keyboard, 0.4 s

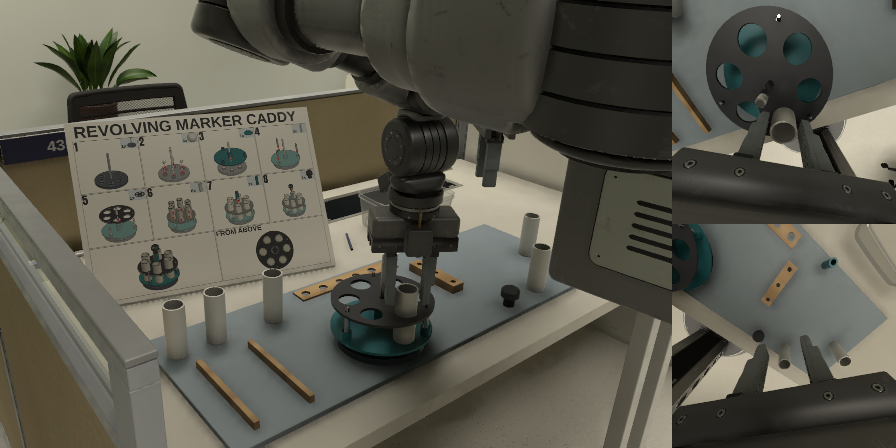R 252 313 950, 0 100 -1, 0 1 100, 40. L 107 412 728, 0 100 0, 100 0 9, 37. Base. Camera 1268, 1 39 92, 100 -3 0

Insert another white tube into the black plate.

L> a4 r45 w2 e1
